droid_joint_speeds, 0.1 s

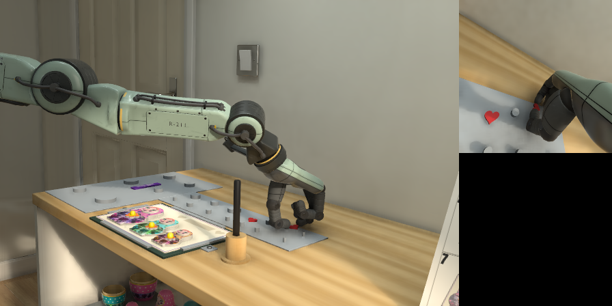R joints 63 74 12 21 -53 -35, 531 -720 801, 3 -2 -100, 81 -58 3, 7, tips 22 37 128, 24 73 131, 8 52 89, -13 49 79. Torso joints 444. Camera -414 -1090 1140, 86 48 -18, 49 -87 3

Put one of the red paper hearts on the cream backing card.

[0.00, 0.06, -0.14, 0.02, 0.07, -0.03, 0.97, 0.000, 0.020, 0.001, -0.002, -0.019, -0.004, 0.000, 0.000, 0.000, 0.000, 0.001, -0.011, 0.000]
